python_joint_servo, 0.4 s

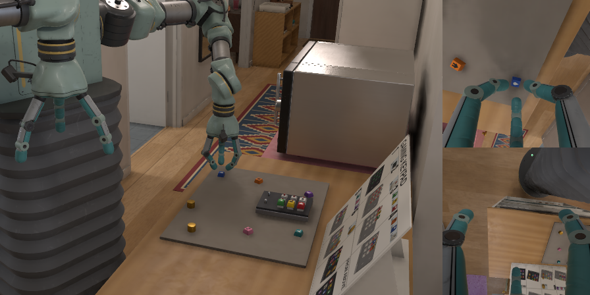R joints 109 39 -89 130 -106 111 145, 354 -144 319, 0 0 -100, 0 100 0, 142, tips 0 -82 147, 71 41 147, -71 41 147. L joints 65 96 -106 131 -137 68 -85, 220 449 46, 0 0 -100, -32 -95 0, 29, tips 0 22 146, 19 -11 147, -20 -11 146. Torso joints 502. Base. Camera 1136 -648 690, -59 71 -38, 76 65 4
right.servo_j([1.895, 0.681, -1.548, 2.267, -1.857, 1.929, 2.537])
right.gripper.move(0.142)
right.move_thumb(0.000, -0.082, 0.147)
right.move_index(0.071, 0.041, 0.147)
right.move_middle(-0.071, 0.041, 0.147)
left.servo_j([1.132, 1.671, -1.852, 2.282, -2.388, 1.191, -1.476])
left.gripper.move(0.029)
left.move_thumb(0.000, 0.022, 0.146)
left.move_index(0.019, -0.011, 0.147)
left.move_middle(-0.020, -0.011, 0.146)
torso.move(0.502)
base.move(0.000, 0.000, 0.000)

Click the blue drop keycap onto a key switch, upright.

left.servo_j([1.111, 1.633, -1.881, 2.255, -2.413, 1.147, -1.386])
left.gripper.move(0.028)
left.move_thumb(0.000, 0.021, 0.147)
left.move_middle(-0.019, -0.011, 0.146)
